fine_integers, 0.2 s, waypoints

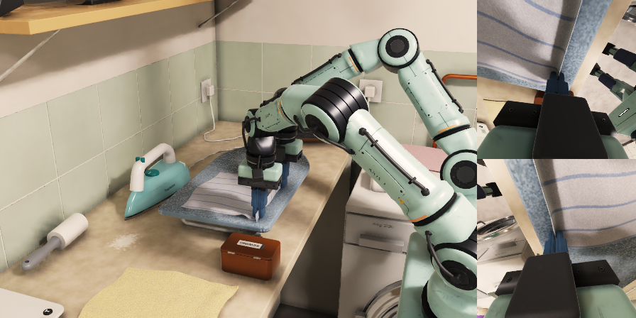R 430 -242 83, 3 0 -100, 100 -4 3, 4. L 430 -59 83, 3 0 -100, -100 -8 -3, 3. Camera 64 986 654, 35 -86 -37, -93 -37 -1
43036,-24157,8267,22539,21568,300,393,42978,-5872,8257,-22882,21218,-275,310

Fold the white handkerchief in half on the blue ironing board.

40839,-24160,10273,22557,21581,271,582,40759,-5813,10255,-22933,21213,-267,550
